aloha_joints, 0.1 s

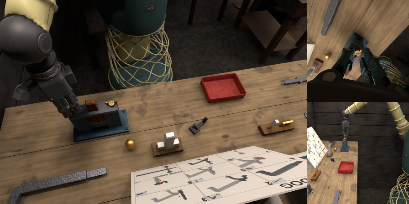R joints 151 1 -31 98 17 -57 49, 695 -491 158, 0 0 -100, -100 -7 0, 26. Torso joints 430. Base. Camera 1058 -406 629, -48 25 -84, 43 90 1
[2.638, 0.011, -0.537, 1.711, 0.293, -1.001, 0.852, 0.23, 0.430, 0.000, 0.000, 0.000]

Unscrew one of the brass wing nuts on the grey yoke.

[2.596, -0.039, -0.592, 1.724, 0.391, -1.001, 1.070, 0.23, 0.430, 0.000, 0.000, 0.000]
